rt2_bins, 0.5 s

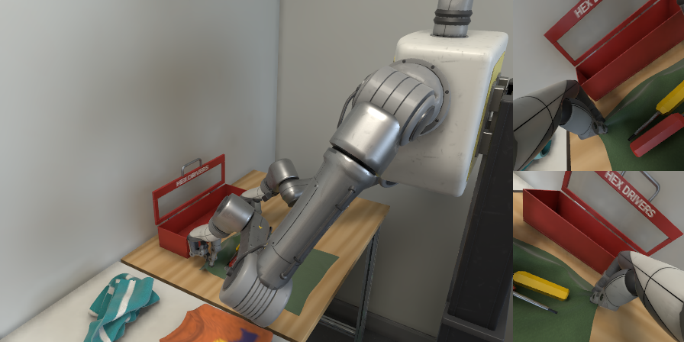R 566 -76 827, 1 0 -100, 100 0 1, 0, tips 17 40 135, 19 53 135, 7 48 68, -11 46 60. L 560 155 827, 1 -1 -100, -100 0 -1, 0, tips 16 -37 136, 19 -50 134, 7 -47 74, -11 -44 65. Base. Camera -85 913 1570, 49 -77 -42, -84 -54 1

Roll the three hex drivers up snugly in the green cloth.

0 117 128 141 128 128 128 255 128 128 128 128 128 128 128 128 128 128 128 128 116 128 141 128 128 128 255 128 128 128 128 128 128 128 128 124 128 127 125 128 128 128
